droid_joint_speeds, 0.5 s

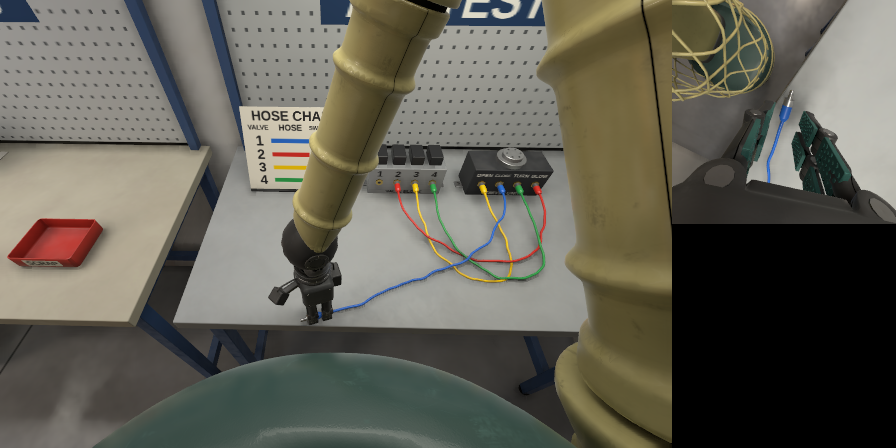R joints 139 -9 38 137 -75 -18 1, 405 48 910, 0 0 -100, 95 31 0, 35. Torso joints 680. Base. Camera 127 1 1523, 63 1 -77, 2 -100 0

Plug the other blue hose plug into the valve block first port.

[-0.15, -0.07, -0.08, -0.04, -0.43, 0.03, 0.39, 0.69, 0.000, 0.000, 0.000, 0.000]
